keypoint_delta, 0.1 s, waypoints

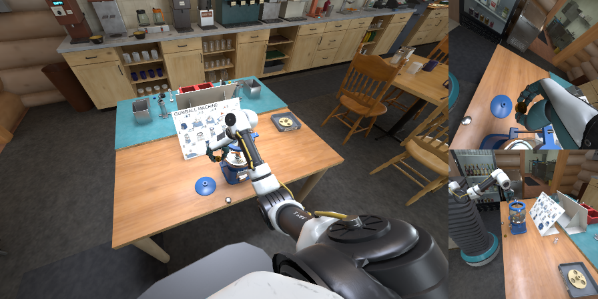R -26 585 472, -1 100 0, -100 -1 -6, 18, tips 15 31 124, 24 64 125, 6 64 125, -10 42 56, -22 42 51. Base. Head -25 48. Camera 839, 0 74 67, 100 0 0

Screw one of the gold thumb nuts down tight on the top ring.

R509442541486500501514500500t502516495i498491497m500493497r500500500l500500500 B500501500 E501500
